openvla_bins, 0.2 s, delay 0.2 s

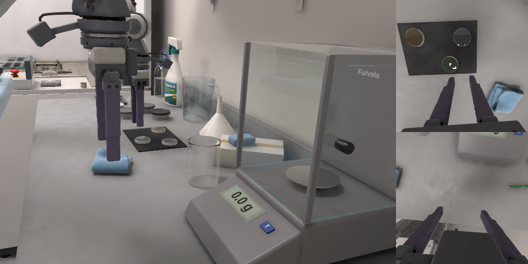R -132 14 532, -5 95 30, 38 29 -88, 80. L -163 -32 974, -4 96 29, 44 28 -85, 30. Camera 1243, 4 -95 -30

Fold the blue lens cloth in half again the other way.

128 128 128 128 128 128 255 120 139 97 128 152 135 96
